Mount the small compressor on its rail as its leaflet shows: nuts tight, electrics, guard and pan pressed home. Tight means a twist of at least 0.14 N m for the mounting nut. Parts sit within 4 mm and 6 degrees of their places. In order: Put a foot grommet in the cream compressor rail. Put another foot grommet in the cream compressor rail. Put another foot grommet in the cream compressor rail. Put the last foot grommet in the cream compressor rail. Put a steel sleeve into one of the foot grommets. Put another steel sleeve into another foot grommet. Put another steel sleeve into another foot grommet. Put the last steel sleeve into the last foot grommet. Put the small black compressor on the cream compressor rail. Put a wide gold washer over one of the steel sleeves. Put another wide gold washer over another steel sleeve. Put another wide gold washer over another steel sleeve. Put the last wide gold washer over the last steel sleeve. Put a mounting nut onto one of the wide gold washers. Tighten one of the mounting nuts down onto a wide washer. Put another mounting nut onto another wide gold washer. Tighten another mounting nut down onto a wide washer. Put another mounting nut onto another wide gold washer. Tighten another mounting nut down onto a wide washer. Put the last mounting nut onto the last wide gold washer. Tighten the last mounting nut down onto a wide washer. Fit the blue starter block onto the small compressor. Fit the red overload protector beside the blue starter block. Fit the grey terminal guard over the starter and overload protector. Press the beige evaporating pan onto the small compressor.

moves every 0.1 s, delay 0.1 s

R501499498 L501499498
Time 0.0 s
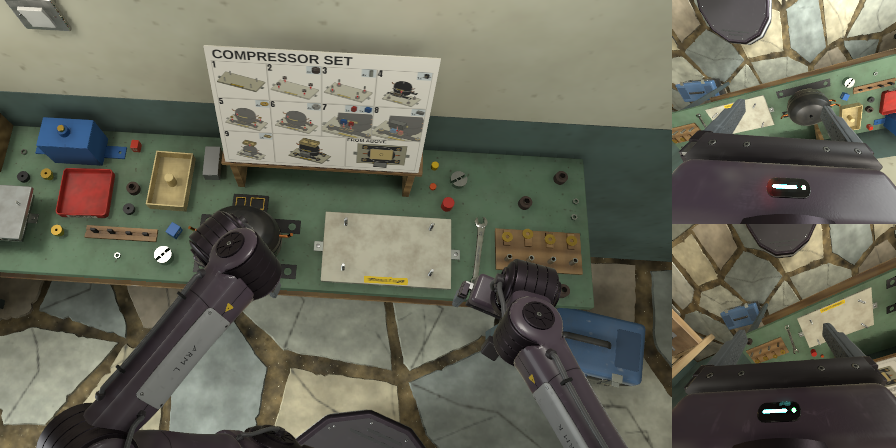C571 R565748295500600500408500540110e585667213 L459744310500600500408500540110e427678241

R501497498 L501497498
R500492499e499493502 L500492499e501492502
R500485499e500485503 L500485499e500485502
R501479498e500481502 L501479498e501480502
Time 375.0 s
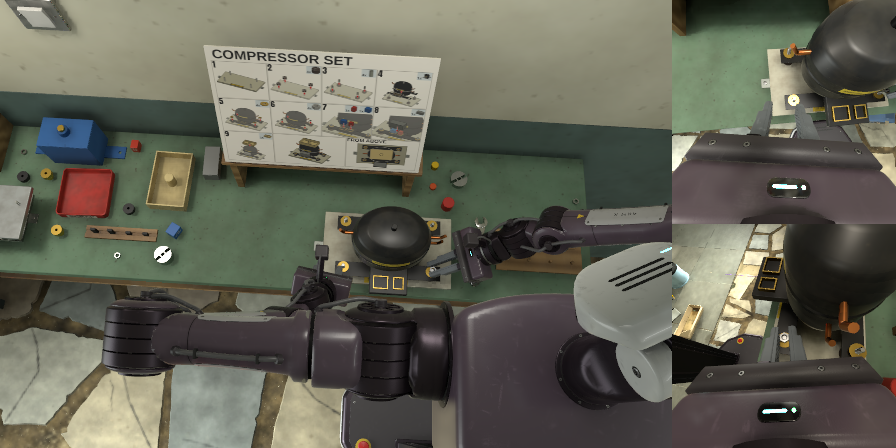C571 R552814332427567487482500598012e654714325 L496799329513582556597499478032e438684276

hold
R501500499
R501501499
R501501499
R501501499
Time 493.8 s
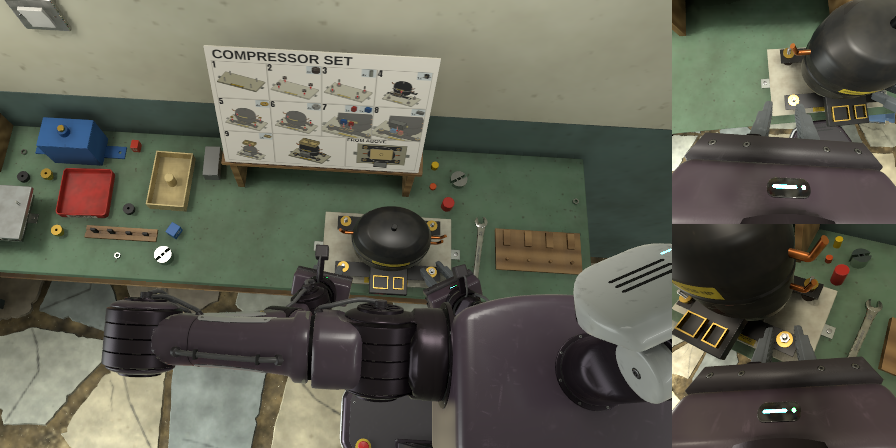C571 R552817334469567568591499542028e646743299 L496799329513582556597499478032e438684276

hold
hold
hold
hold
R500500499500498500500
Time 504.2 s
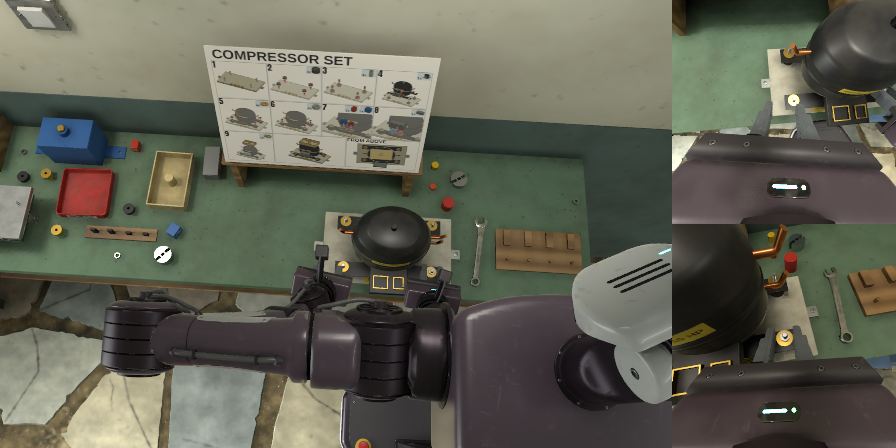C571 R553818333513567573599499484024e616749291 L496799329513582556597499478032e438684276

R499498497500500501500e500506481
R498494493e499510458
R499490489e496510445
R502488486501500499500e495505447
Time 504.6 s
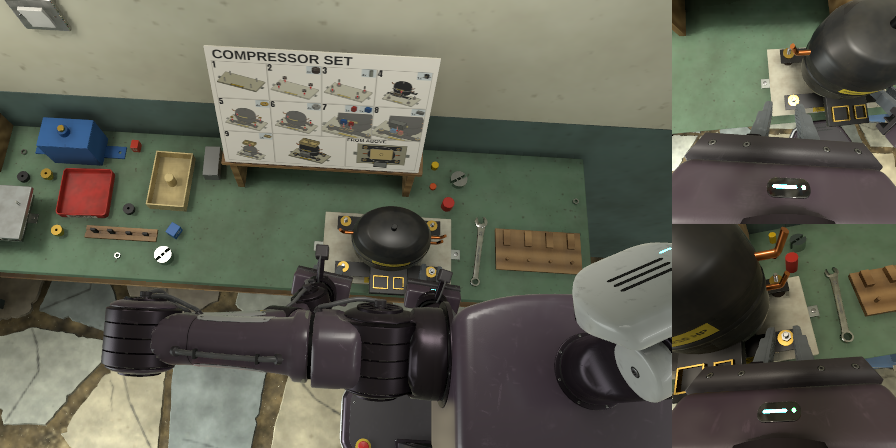C571 R552816333512567573599500484024e616752280 L496799329513582556597499478032e438684276

R506486489502500498500e496501456
R519493505504500496500e503500470
R532501523506500494500e511501489
R537504530506500494500e516502504
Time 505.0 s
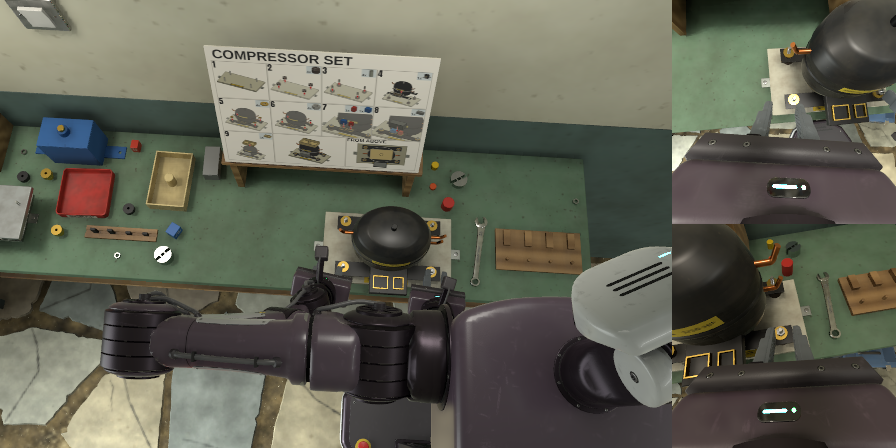C571 R558812332515564575599496484024e618754260 L496799329513582556597499478032e438685276

R537502531506500494500
R537501530506500494500
R536501529505500494500
R536499529505499495500
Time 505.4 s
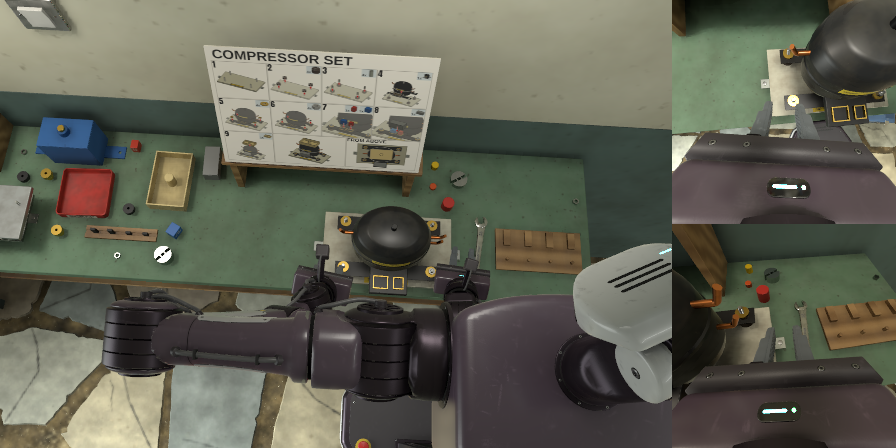C571 R572814344520556580598489483024e625754264 L496799329513582556597499478032e438685276

R537498530505499495500
R537498530504498495500
R536497531504497496500
R534497531504496496500
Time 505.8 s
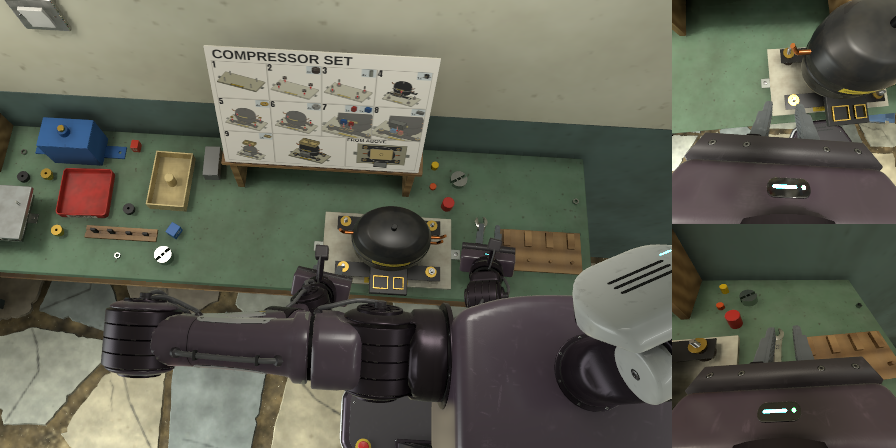C571 R590813360523548585597481484024e638753271 L496799329513582556597499478032e438684276

R532498532504495497500
R531498533503492498500
R528499533502489499500
R523501532500486500500
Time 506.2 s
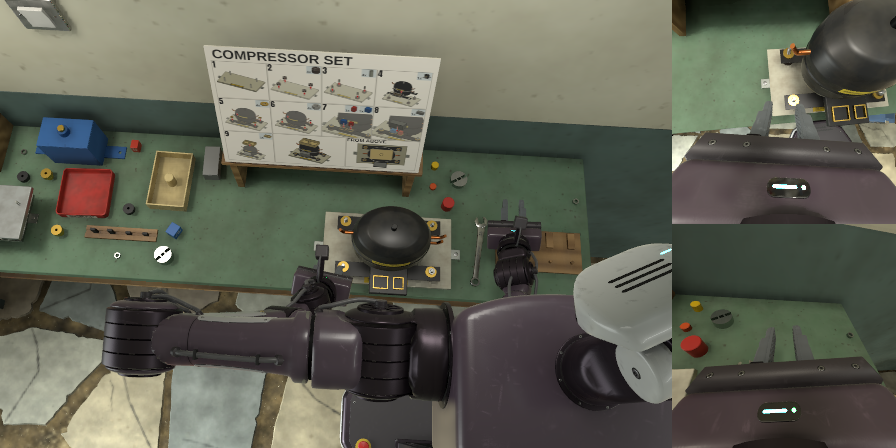C571 R604812375516543589597478493024e651749277 L496799329513582556597499478032e438684276

R518503529499484500500
R514504522498483500500
R512506516496483500500
R511507511495484501500
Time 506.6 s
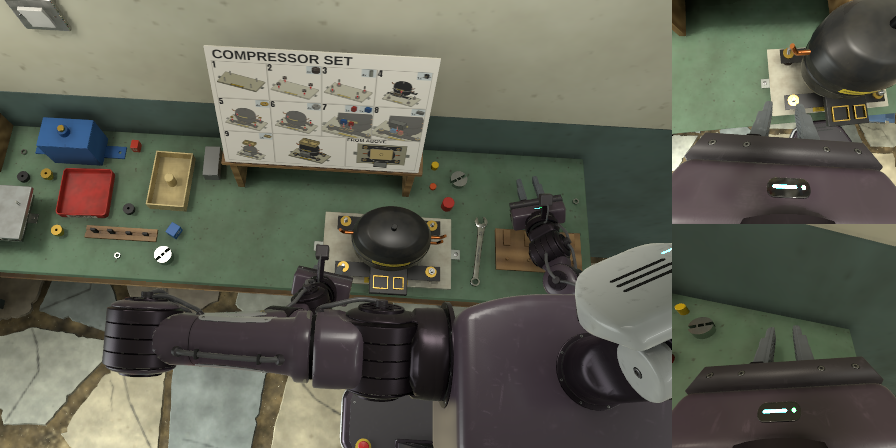C571 R612814388495545589596477517024e664741282 L496799329513582556597499478032e438684276

R512507507495484501500
R514506503494484501500
R517506499493484500500
R520506495493484500500
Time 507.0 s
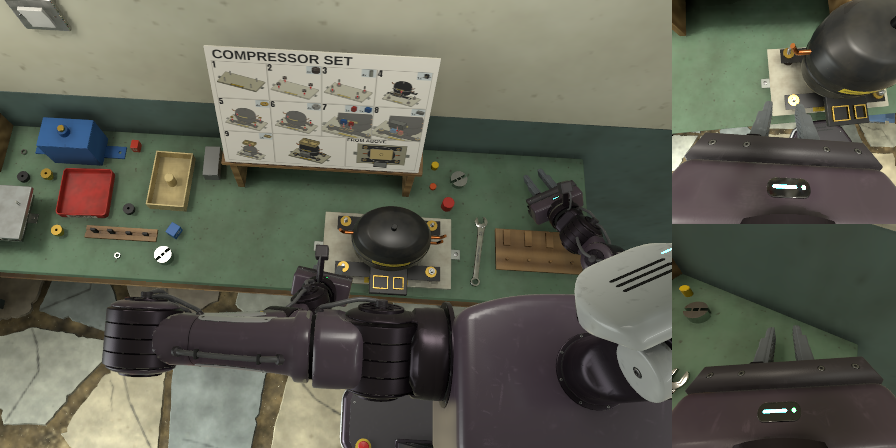C571 R618817391473552581589481541024e672734286 L496799329513582556597499478032e438684276

R522505492493484501500
R525503489492485501500
R529501486491486501500
R533498482490487502500
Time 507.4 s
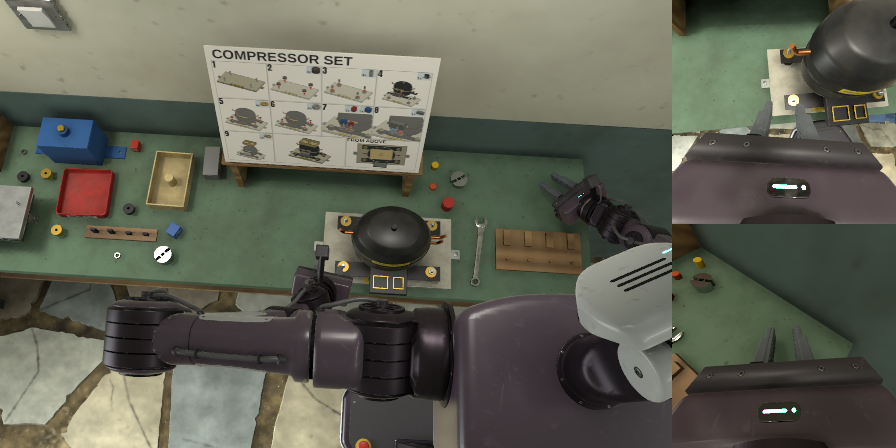C571 R628819387455560566577488563024e680725288 L496799329513582556597499478032e438684276

R535496480490487503500
R528500484493490502500
R518506490496495501500
R508511495498498501500
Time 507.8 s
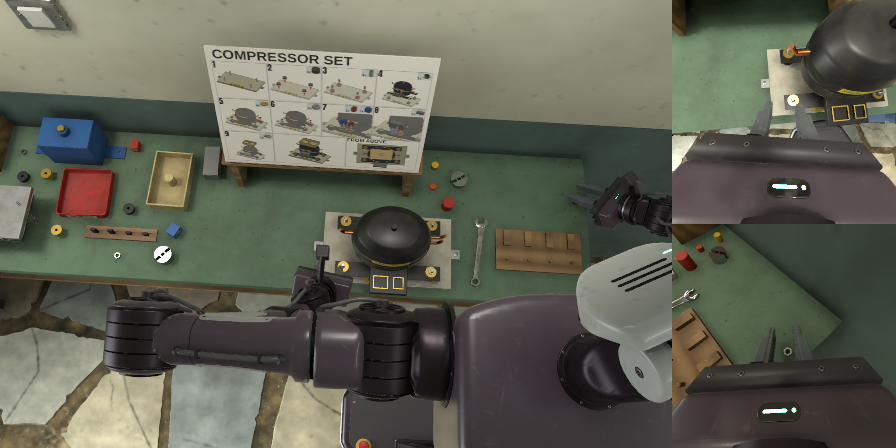C571 R640819380444566551566498575024e684719289 L496799329513582556597500478032e438684276

R501513498
R499508499
R500502499
hold
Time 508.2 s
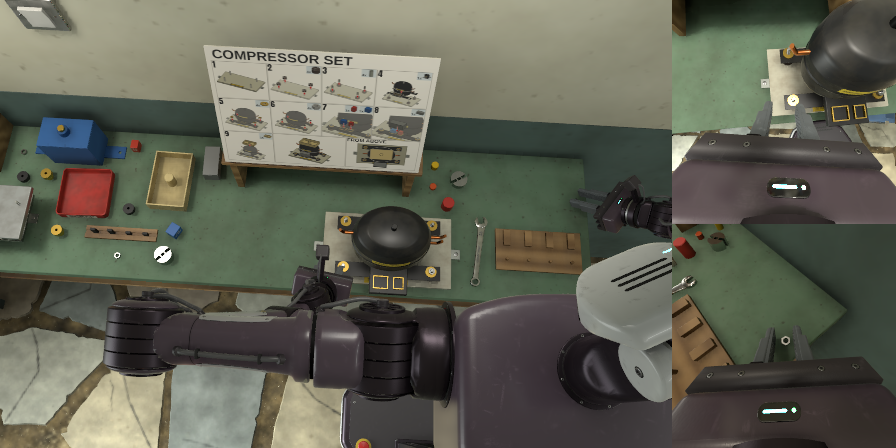C571 R642824379443566549565500576024e681722291 L496799329513582556597499478032e438684276

hold
R500500499
R500501499
R500503499
R501504499
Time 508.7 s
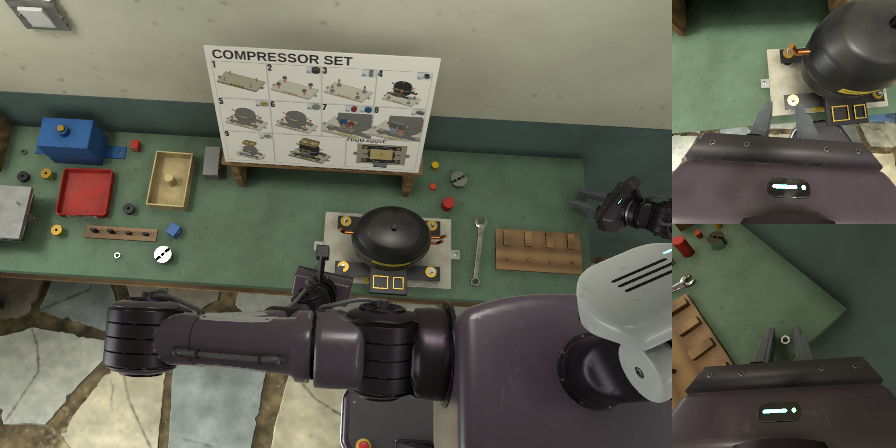C571 R643825379443566549565500576024e681722292 L496799329513582556597500478032e438684276

R501505500
R500504500
R500503499
R500502499
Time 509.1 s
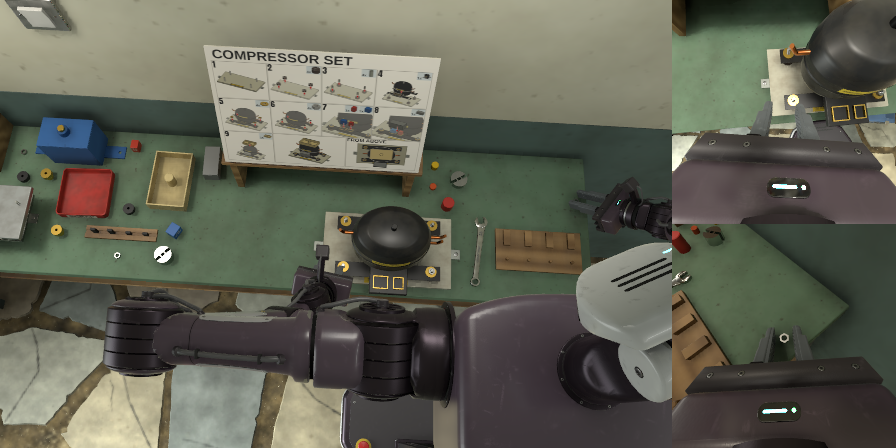C571 R643827380443566549565500576024e679723292 L496799329513582556597499478032e438684276

hold
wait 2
R500500499500500500497
hold
hold
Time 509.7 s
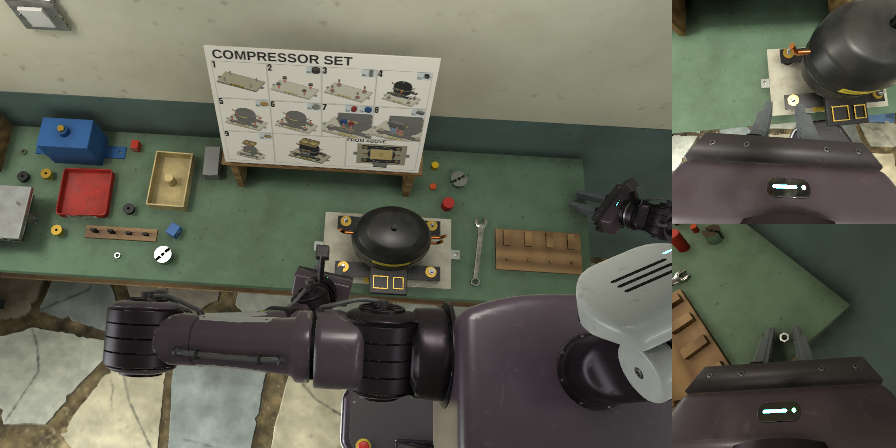C571 R643827379443566549565500576024e679724293 L496799329513582556597499478032e438684276

hold
hold
R500500499500500500497
hold
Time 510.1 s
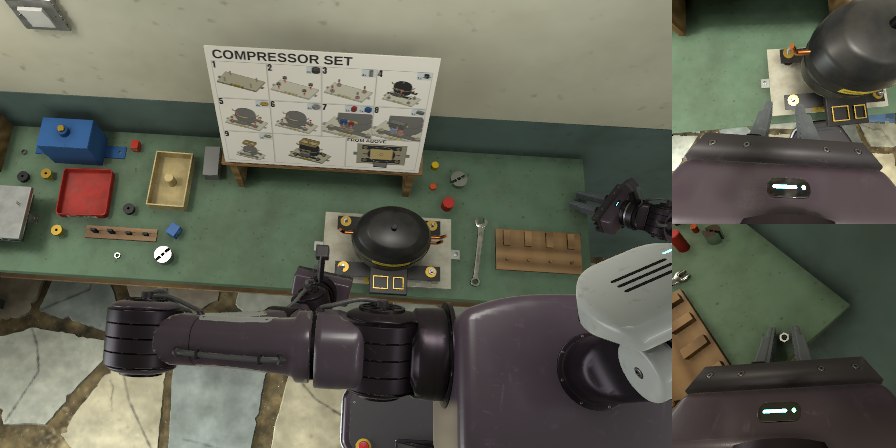C571 R643827379443566549565500576018e679724293 L496799329513582556597499478032e438684276

R500500499500500500497
hold
R500500499500500500497
hold
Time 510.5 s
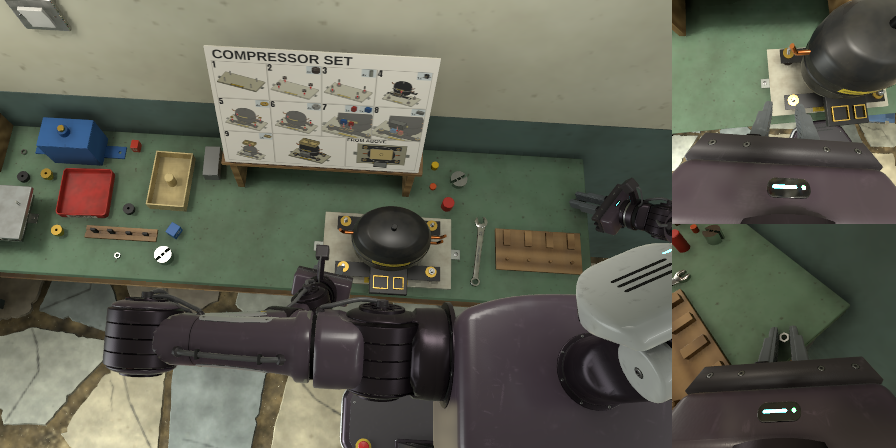C571 R643827379443566549565500576013e679724293 L496799329513582556597499478032e438684276

R500500499500500500497
hold
hold
R500500499500500500497
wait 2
R499494499
R499487499
R496482499500498500500
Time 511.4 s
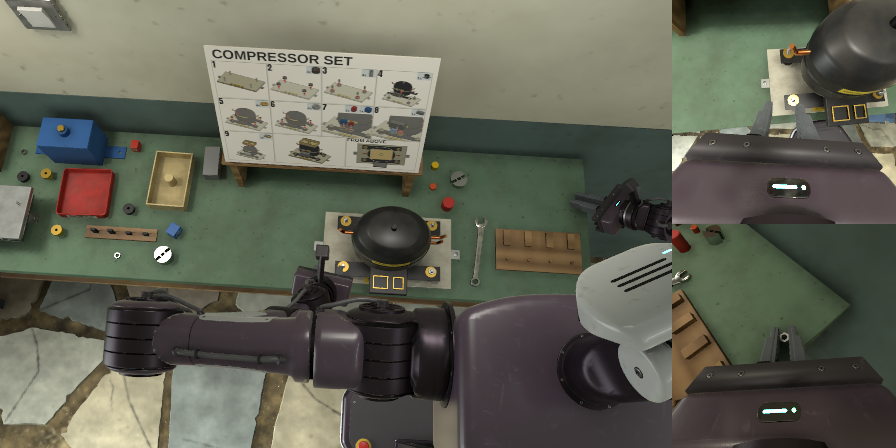C571 R643826379443566549565500576012e681722292 L496799329513582556597499478032e438684276

R491481498500496500500
R479486495500491501500
R468492494500486502500
R461496493499483503500
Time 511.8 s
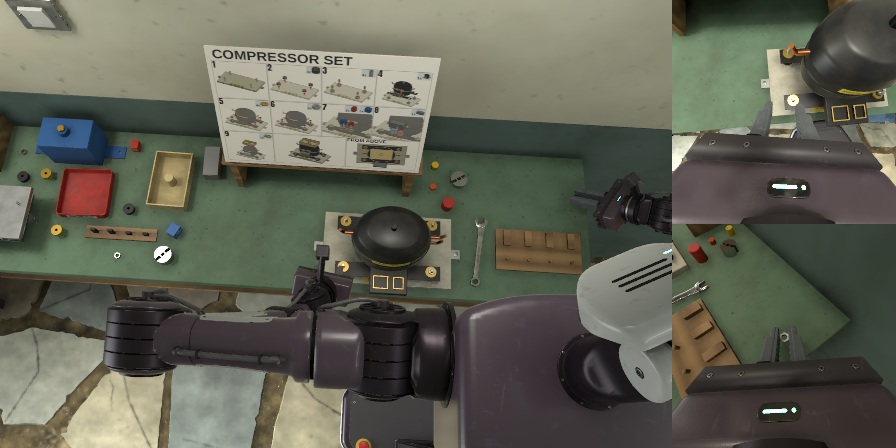C571 R636819378438566542557501582012e682719294 L496799329513582556597500478032e438684276

R462496493499483502500
R462495492500484502500
R462494491500484502500
R462494490500484502500
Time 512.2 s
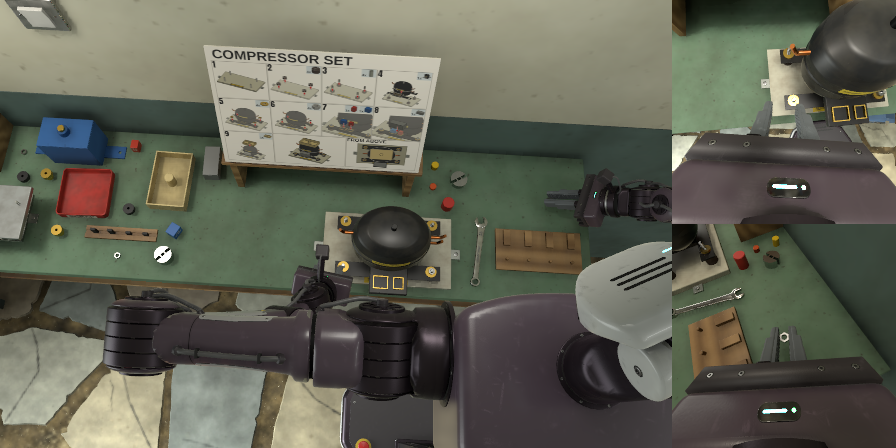C571 R619818375427563525534503594012e677719302 L496799329513582556597499478032e438684276

R462495491500484502500
R463495491500483501500
R463494492500483501500
R464494491500484501500
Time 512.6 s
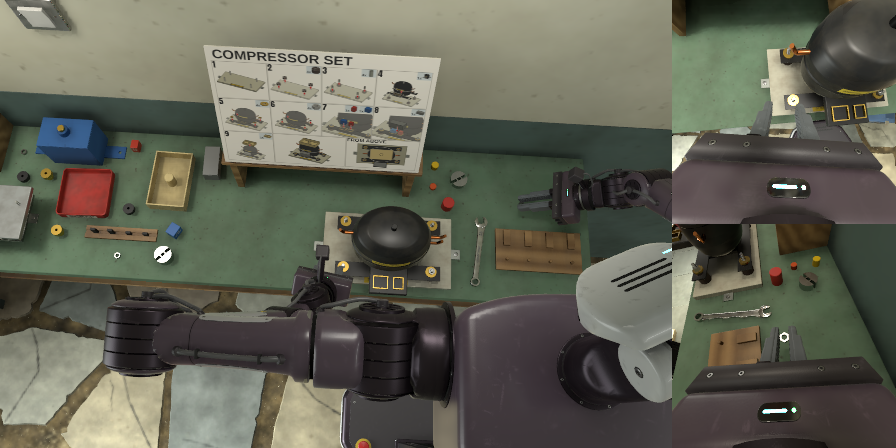C571 R602815371421562505509503600012e668719313 L496799329513582556597499478032e438684276

R464494490501484501500
R465494490501484500500e473491525
R466494490501484499500e470488526
R467493490501484499500e468488524
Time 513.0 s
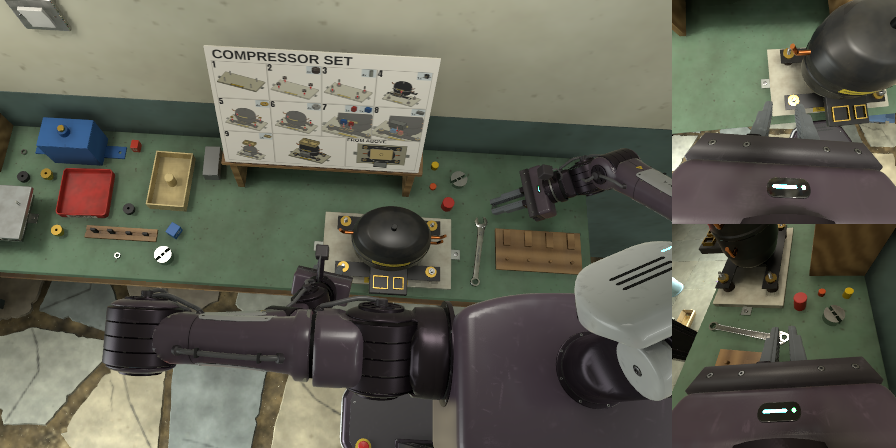C571 R585813368422561486484502599012e656715323 L496799329513582556597499478032e438684276

R467493490501484499500e466490522
R468493489502484499500
R468493489502484498500
R468493490502484498500
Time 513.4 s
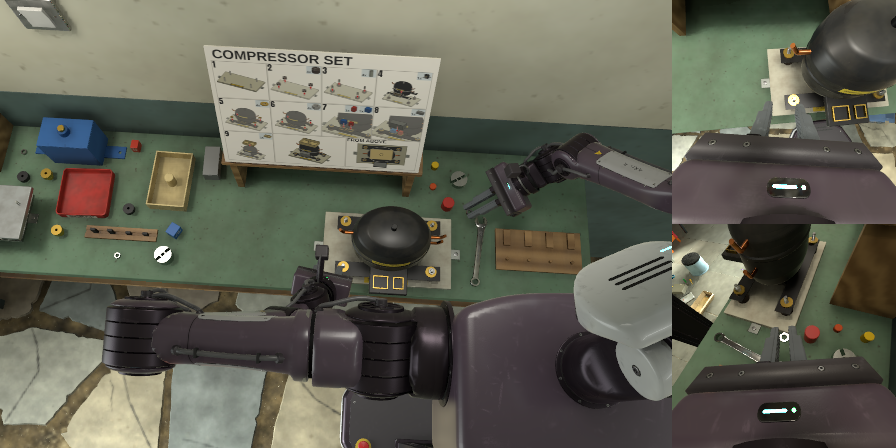C571 R572811364428563470463501593012e646712329 L496799329513582556597499478032e438684276

R469493490502484498500
R473494491502487498500
R478496493502490499500
R486503494502494499500
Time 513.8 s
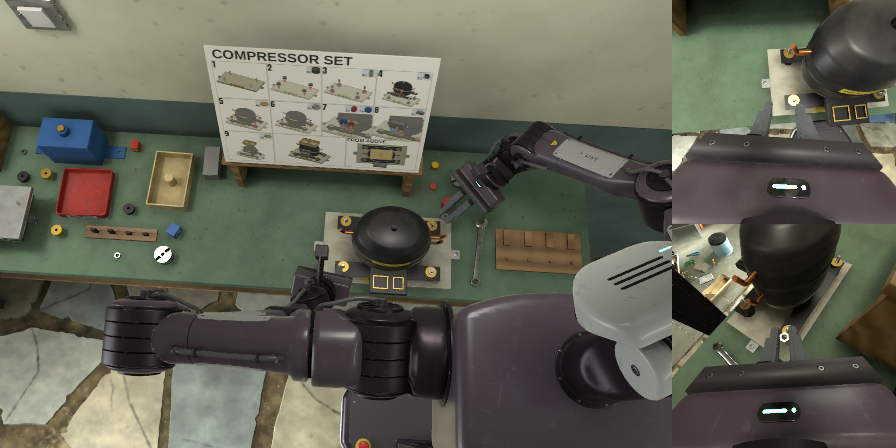C571 R558808360438566457442500582012e629709334 L496799329513582556597499478032e438684276

R492508495
R497506496
hold
hold
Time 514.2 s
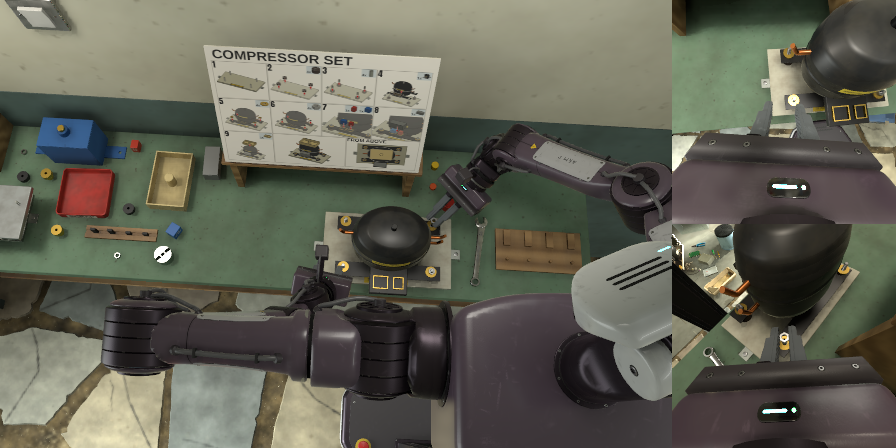C571 R553811359442567454438499578012e622710334 L496799329513582556597499478032e438684276

hold
R501500498
R502501498
R502502498
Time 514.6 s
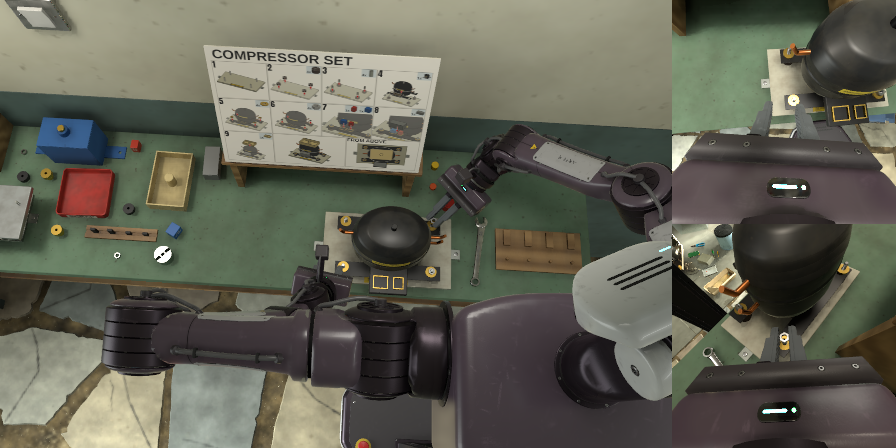C571 R553811359441567454438499579012e622711333 L496799329513582556597499478032e438684276

R501502498
R501502498
R501501498
R501500498
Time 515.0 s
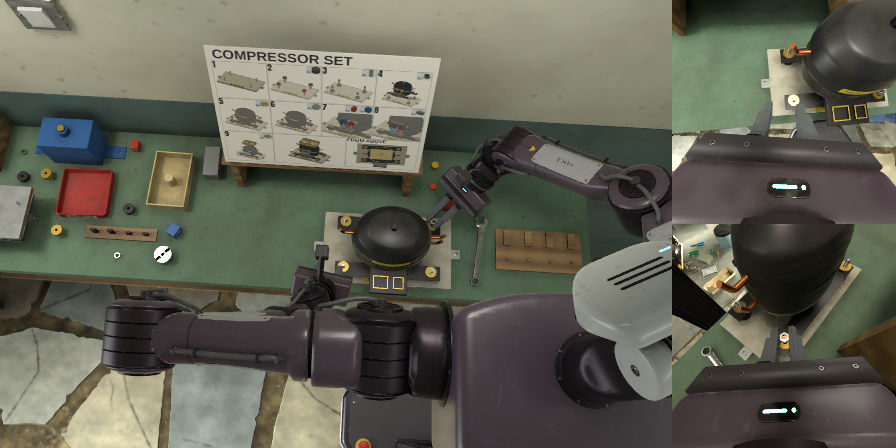C571 R553812359442567454438499579012e621712333 L496799329513582556597499478032e438684276

hold
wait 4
R502498499
hold
R502499498
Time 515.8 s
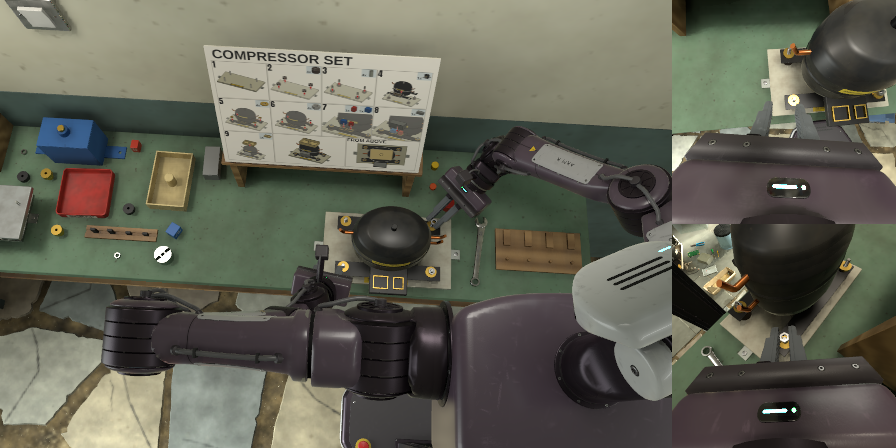C571 R554812359441567455438499579012e622712333 L496799329513582556597499478032e438684276

hold
hold
hold
R500500498
R500501498
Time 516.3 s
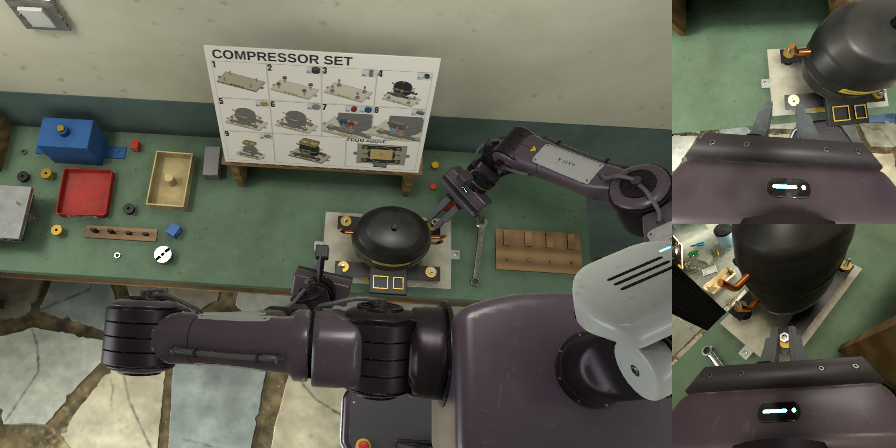C571 R554813358441567454438499579012e622712333 L496799329513582556597499478032e438684276

R501501499
R502501499
R502501499
R501501499
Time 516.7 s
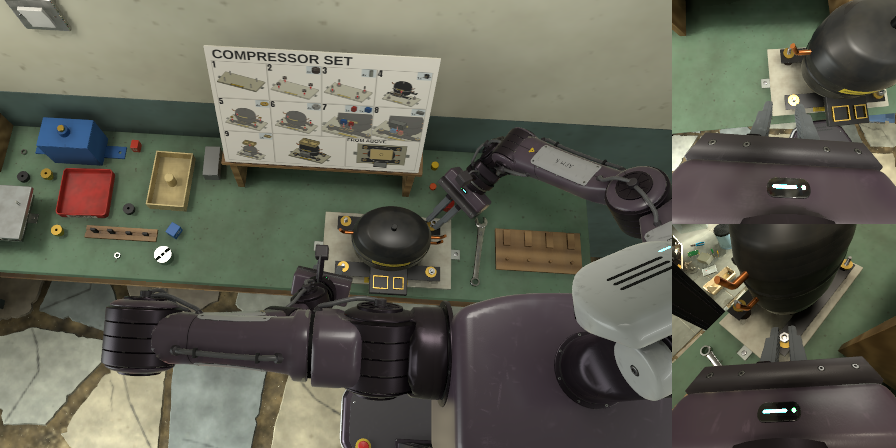C571 R554813359441567454438499579012e621713332 L496799329513582556597499478032e438684276

R501501498
R501502498
R502503498
R502503499
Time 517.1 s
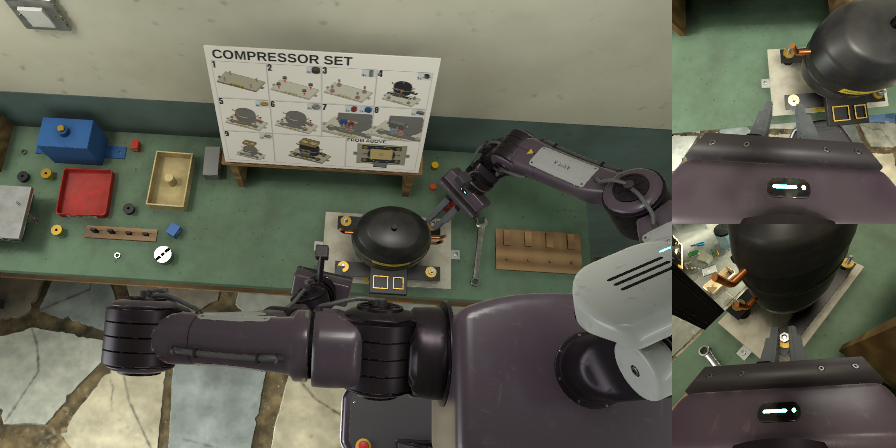C571 R554814358441567454438499579012e620713332 L496799329513582556597499478032e438684276

R502503499
R502502499
R502501499
hold
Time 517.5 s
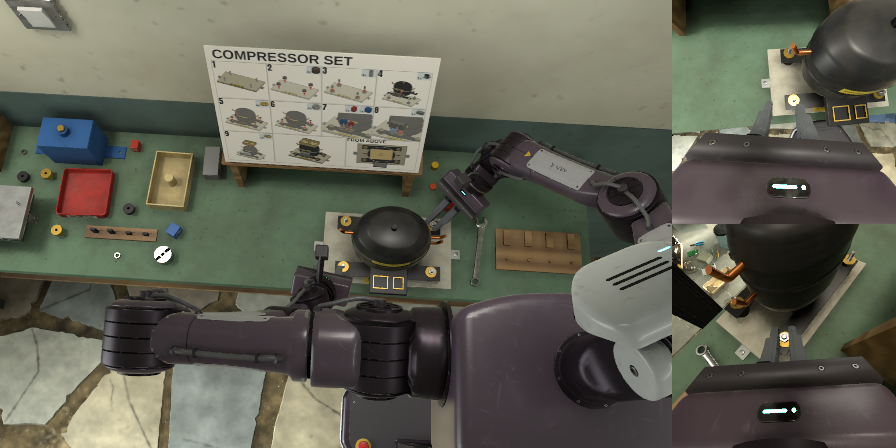C571 R554816358441567454438499578012e618715331 L496799329513582556597499478032e438684276

R502501500
hold
hold
hold
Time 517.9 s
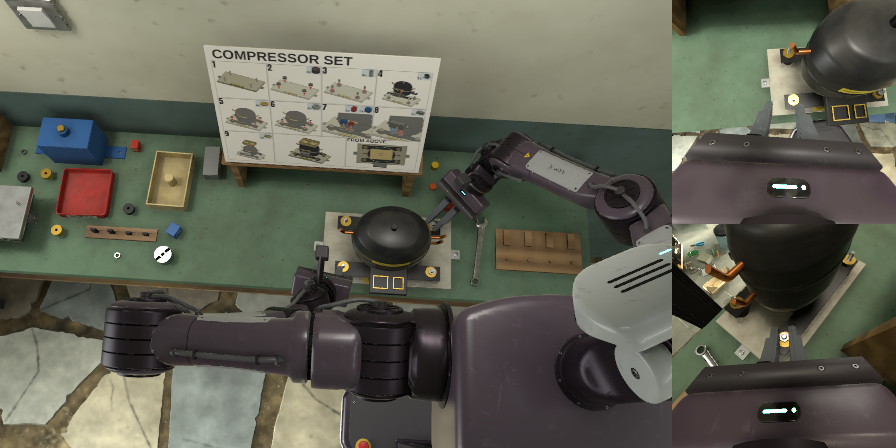C571 R554816358441567454438499578012e617715331 L496799329513582556597499478032e438684276

hold
R502501500500505500500
R502501500500511500500
R502501500501515500500
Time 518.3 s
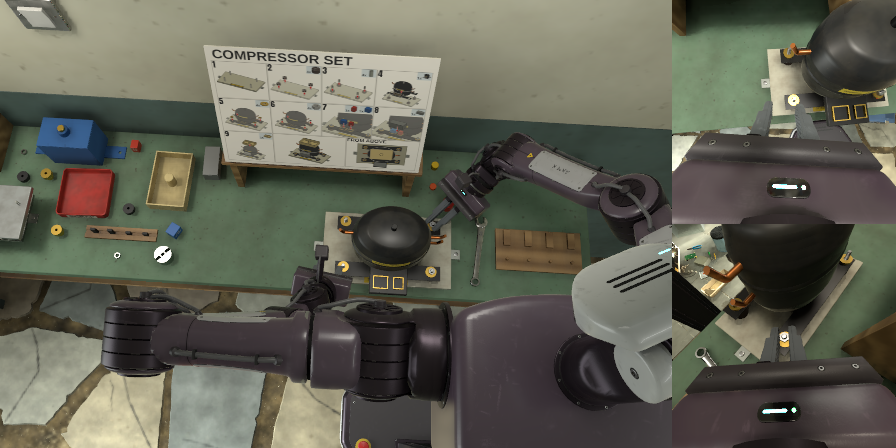C571 R553816359437566459444500583012e623715331 L496799329513582556597499478032e438684276

R502501500501518499500
R502501500500519499500
R502501500500519500500
R502501500500518500500
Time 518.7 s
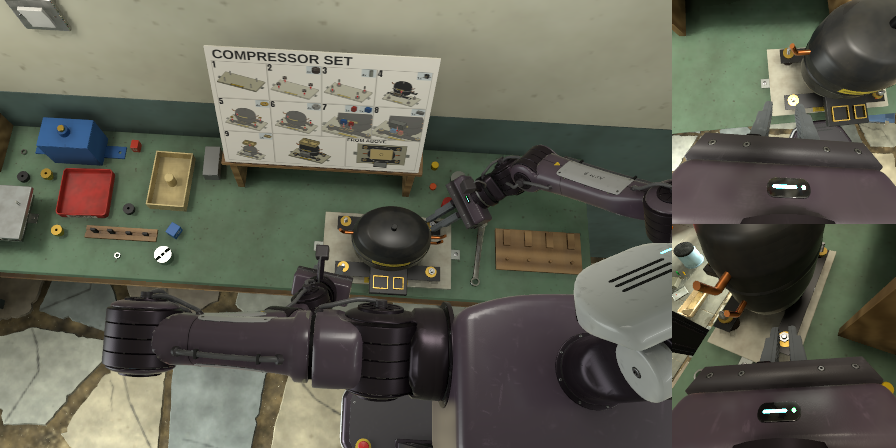C571 R553816359429566475466499594012e636716330 L496799329513582556597499478032e438684276

R502501500500518500500
R502501500500519499500
R502501500500519499500
R502500500499519500500
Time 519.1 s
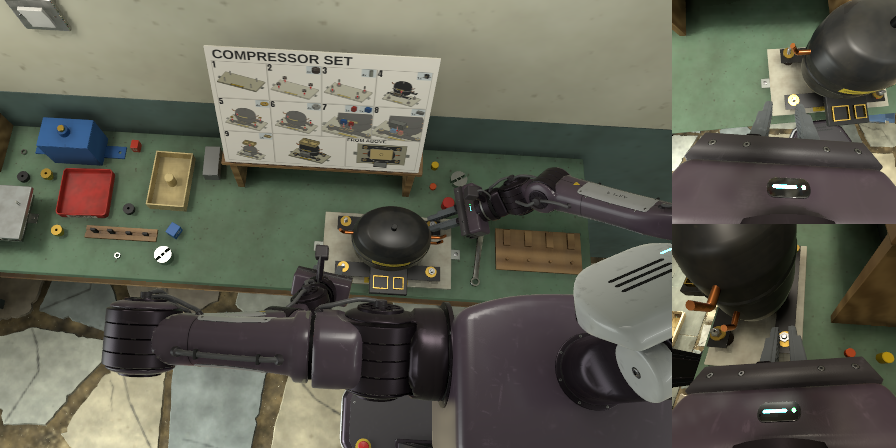C571 R553816359425566499498499600012e651722321 L496799329513582556597499478032e438684276

R502500500499519500500
R502500500500518500500
R503500500500518500500
R503500500500516500500
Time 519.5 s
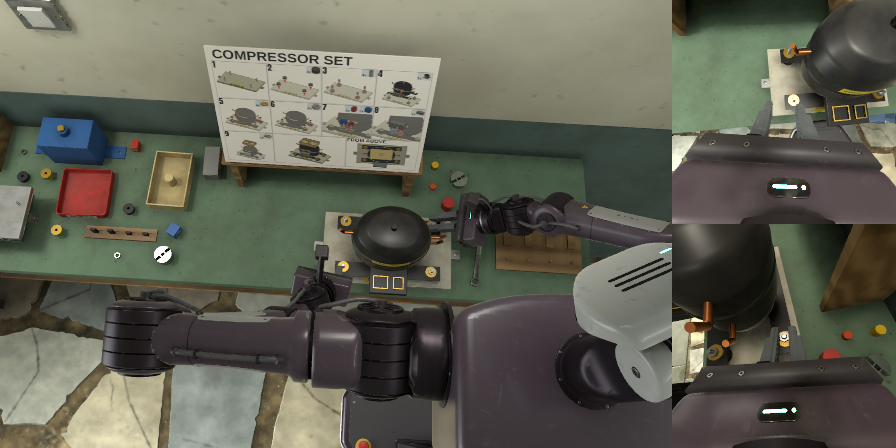C571 R553816360427566517522499597012e656725316 L496799329513582556597499478032e438684276

R503500500500512500500
R503500500499507500500
hold
hold
